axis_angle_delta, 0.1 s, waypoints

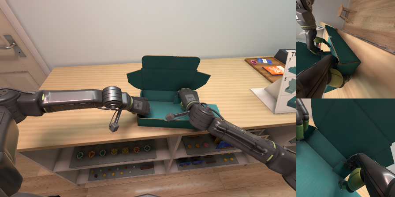R 562 -59 904, 49 2 -87, 84 28 47, 45, tips 15 17 125, 21 77 125, 4 77 125, -13 77 122, -28 79 109. L 485 136 871, 49 19 -85, -15 98 13, 3, tips 14 -38 124, 20 -57 125, 3 -56 124, -12 -56 120, -27 -54 109. Base. Head 12 46. Camera 101 17 1382, 68 14 -72, 20 -98 0

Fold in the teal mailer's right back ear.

right position: -0.9 -0.6 1.4; gripper: 4.6; thumb: 0.0 0.0 0.0; index: 0.0 0.1 0.0; middle: 0.0 0.0 0.0; ring: 0.0 -0.1 0.0; little: 0.0 0.0 0.0
left position: -0.1 0.1 -0.3; rotation: 0.36 0.88 0.33 0.6; gripper: 0.0; thumb: 0.5 -3.1 -1.6; index: 0.1 1.5 -0.6; middle: 0.1 0.6 -0.3; ring: 0.0 0.2 -0.1; little: 0.0 0.1 0.0
base: 0.0 0.0 0.0
head: -0.8 -0.3
